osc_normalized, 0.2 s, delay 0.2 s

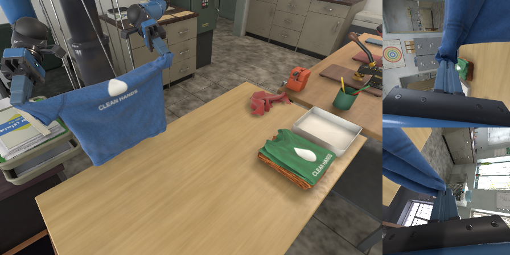R 404 -310 347, 80 -42 -43, 38 -19 90, 3. L 369 121 344, 94 -6 -32, -31 20 -93, 3. Base. Camera 998 -245 650, -59 45 -66, 60 80 0

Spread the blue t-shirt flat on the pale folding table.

[0.092, 0.007, -0.132, 0.054, 0.159, 0.111, 0.92, 0.092, 0.005, -0.131, 0.008, 0.189, 0.043, 1.00, 0.000, 0.000, 0.000]
